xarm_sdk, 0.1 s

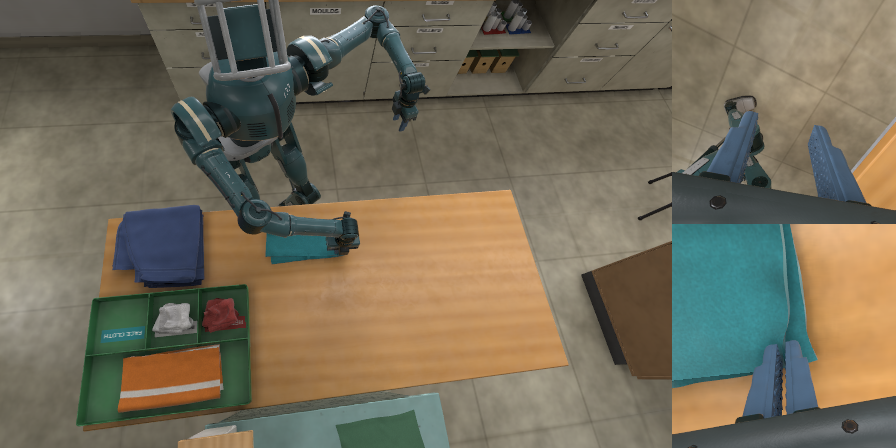R 523 -29 23, -4 -6 -100, 55 83 -7, 5. L 307 448 175, 1 0 -100, 94 -34 1, 44. Base. Camera 782 -398 1323, -24 30 -92, 64 76 8
right.set_servo_cartesian([522.6, -28.6, 22.5, -175.8, 0.1, 146.6])
right.set_gripper_position(41)
left.set_servo_cartesian([306.7, 447.5, 175.3, 179.7, 0.0, 70.4])
left.set_gripper_position(341)
base.move(0.0, 0.0, 0.0)

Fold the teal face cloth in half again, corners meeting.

right.set_servo_cartesian([522.7, -28.4, 31.5, -174.8, 0.2, 146.6])
right.set_gripper_position(0)
left.set_servo_cartesian([306.8, 447.5, 175.4, 179.7, 0.0, 70.4])
